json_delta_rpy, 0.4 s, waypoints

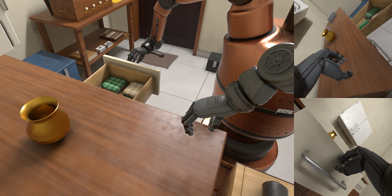R 46 -589 789, 76 -13 -64, 63 -11 77, 15, tips 13 26 105, 18 53 105, 4 53 105, -11 54 102. L 437 -163 953, -1 0 -100, -29 96 0, 36, tips 12 -15 104, 17 -64 105, 3 -64 105, -11 -64 102. Camera 763 -144 1319, -66 -34 -67, -45 89 -1

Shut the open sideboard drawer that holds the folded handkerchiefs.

{"right": {"position": {"x": 27.5, "y": 0.3, "z": -0.1}, "thumb": {"thumb_x": 0.1, "thumb_y": -0.3, "thumb_z": 0.1}, "index": {"index_x": 0.1, "index_y": 0.0, "index_z": 0.3}, "middle": {"middle_x": 0.0, "middle_y": -0.2, "middle_z": 0.2}, "ring": {"ring_x": 0.0, "ring_y": -0.1, "ring_z": 0.0}}, "left": {"position": {"x": -0.1, "y": -0.2, "z": 0.0}, "thumb": {"thumb_x": -0.1, "thumb_y": -0.1, "thumb_z": 0.0}, "index": {"index_x": 0.0, "index_y": 0.1, "index_z": 0.0}, "middle": {"middle_x": 0.0, "middle_y": 0.1, "middle_z": 0.0}, "ring": {"ring_x": -0.6, "ring_y": 0.8, "ring_z": -0.2}}}
